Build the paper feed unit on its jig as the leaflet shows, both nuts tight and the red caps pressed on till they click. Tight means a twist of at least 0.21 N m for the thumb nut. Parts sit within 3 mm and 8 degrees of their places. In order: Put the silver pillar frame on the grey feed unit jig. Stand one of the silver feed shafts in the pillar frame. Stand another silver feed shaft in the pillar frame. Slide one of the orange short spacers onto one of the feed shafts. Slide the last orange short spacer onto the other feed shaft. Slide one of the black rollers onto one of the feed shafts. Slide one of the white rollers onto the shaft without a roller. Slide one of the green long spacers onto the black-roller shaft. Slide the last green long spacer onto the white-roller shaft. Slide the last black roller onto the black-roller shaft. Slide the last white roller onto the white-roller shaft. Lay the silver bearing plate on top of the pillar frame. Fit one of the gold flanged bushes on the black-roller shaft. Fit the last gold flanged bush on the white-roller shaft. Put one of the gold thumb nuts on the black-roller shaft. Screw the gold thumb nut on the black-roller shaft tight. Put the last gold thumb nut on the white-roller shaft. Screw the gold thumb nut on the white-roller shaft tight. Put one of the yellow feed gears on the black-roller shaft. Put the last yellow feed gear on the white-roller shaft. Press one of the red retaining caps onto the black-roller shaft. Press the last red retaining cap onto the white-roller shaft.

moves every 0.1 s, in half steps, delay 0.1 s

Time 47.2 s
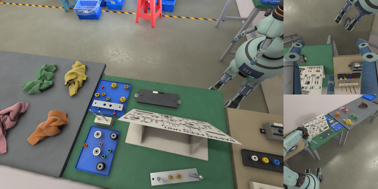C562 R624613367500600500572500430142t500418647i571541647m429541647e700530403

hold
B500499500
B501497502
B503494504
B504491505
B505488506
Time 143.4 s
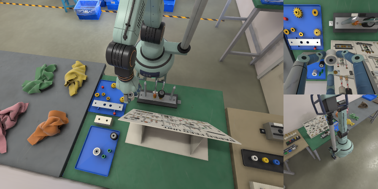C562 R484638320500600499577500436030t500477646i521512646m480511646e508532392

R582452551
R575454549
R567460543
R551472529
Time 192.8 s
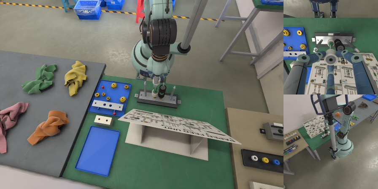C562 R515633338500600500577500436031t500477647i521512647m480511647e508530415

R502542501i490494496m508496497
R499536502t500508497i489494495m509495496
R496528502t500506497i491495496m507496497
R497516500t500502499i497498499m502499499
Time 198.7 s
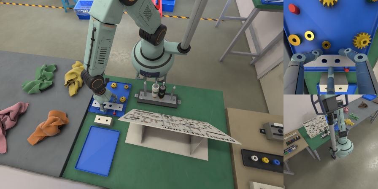C562 R446677328500600500577500436053t500466647i528516648m468519647e485547367

R500498500t500502500i497499499m503498499
R503480500t500506499i494497497m508495498
R506460499t500508498i492496496m511494496
R512450501m511494497
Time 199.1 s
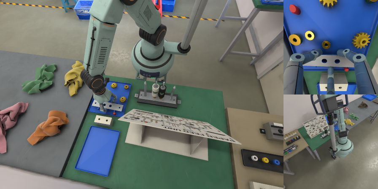C562 R446676328500600500577500436050t500467646i525513647m468519647e486546368

R523448502t500504499i492498497
R543440501t500503500i495498499m505497499
R560428502t500503500
R569420500t500500502i502501503m500500502
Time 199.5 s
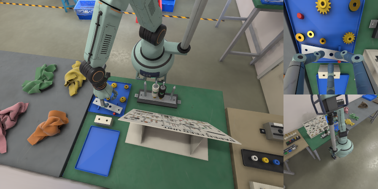C562 R452664328500600500577500436031t500474645i517510643m478513644e493540375

R570418499501502498500t500500502i502501504
R574422499t500501502i501500503m500500503
R580428501t500504500i498499501m502499501
R586436507t500505500i496497500m503498500
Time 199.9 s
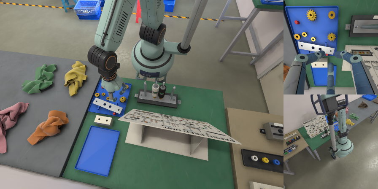C562 R467646328499600500576500435031t500475647i518510647m478513646e505533389

R592442512t500505500i495497500m505497500
R596452514t500504500
R600460515t500505500i495498500m504498500
R603468517t500505500i495498500m505497500
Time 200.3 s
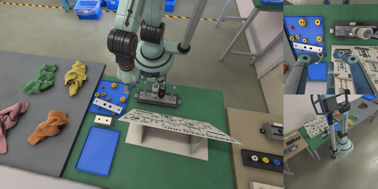C562 R487633330499600500576500435021t500480647i513507647m482510647e512530403

R605476521t500505500i495497500
R599488519t500505500i495497500m504497500
R590496515t500505500i495497500m505497500
R562502510t500505500i495497500m505497500
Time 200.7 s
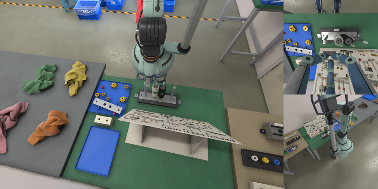C562 R509628334499600500576500435009t500486646i508505647m487507647e510530414

R540506506t500505500m505498500
R520506502t500505500m505497499
R510506500t500505500m505497500
Rt500502499i496498498m503498499
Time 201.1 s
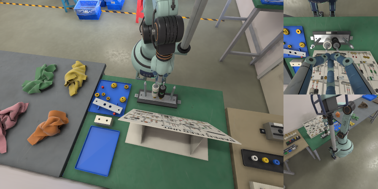C562 R519629336500600500576500435001t500491647i505503648m491505647e507530414

Rt500506497i492495495m508496496
Rt500509495i489493492m511494493
Ri489493493
Rm510495494
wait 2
R480494493t500504497i494496495m506497496
